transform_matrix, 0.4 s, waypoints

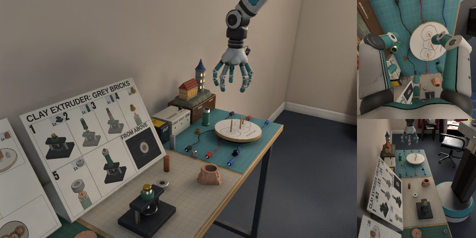R 582 -208 200, -1 0 -100, -27 96 0, 110, tips 0 -66 147, 58 -19 147, 36 49 147, -36 49 147, -58 -19 147. Camera 356 998 584, 32 -85 -41, -93 -36 2
matrix: -0.962 -0.272 -0.006 0.582 -0.272 0.962 0.002 -0.208 0.006 0.003 -1.000 0.200; gripper: 0.110; thumb: 0.000 -0.066 0.147; index: 0.058 -0.019 0.147; middle: 0.036 0.049 0.147; ring: -0.036 0.049 0.147; little: -0.058 -0.019 0.147

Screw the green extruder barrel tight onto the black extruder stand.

matrix: -0.907 -0.422 -0.004 0.641 -0.422 0.907 -0.001 -0.210 0.004 0.001 -1.000 0.168; gripper: 0.080; thumb: 0.000 -0.052 0.146; index: 0.037 -0.012 0.144; middle: 0.023 0.031 0.144; ring: -0.023 0.031 0.144; little: -0.037 -0.012 0.144
